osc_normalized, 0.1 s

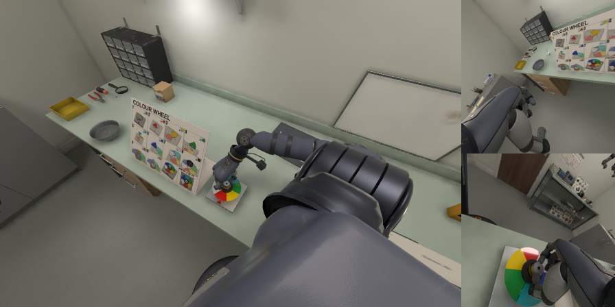R 349 -272 74, 0 -1 -100, 15 99 -1, 11, tips 17 28 106, 18 64 107, 6 43 70, -10 40 62, -21 40 56. L 512 220 337, 0 0 -100, -92 39 0, 31, tips 16 -15 107, 16 -79 108, 6 -44 74, -10 -40 66, -21 -39 59. Head -45 52. Camera 104 -53 703, 43 -43 -79, -71 -71 0

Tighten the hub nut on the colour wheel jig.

[0.001, 0.001, 0.000, 0.002, -0.001, -0.336, 1.00, 0.000, 0.000, 0.000, 0.000, 0.000, 0.000, 0.000, 0.000, -0.011, 0.000, 0.000, -0.007, -0.001, 0.000, -0.007, 0.000, 0.001, 0.000, 0.000, 0.000, 0.000, 0.34, 0.000, 0.000, 0.000, 0.000, 0.000, 0.000, 0.000, 0.000, 0.000, 0.000, 0.000, 0.000, 0.000, 0.000, 0.000, 0.000, 0.000]
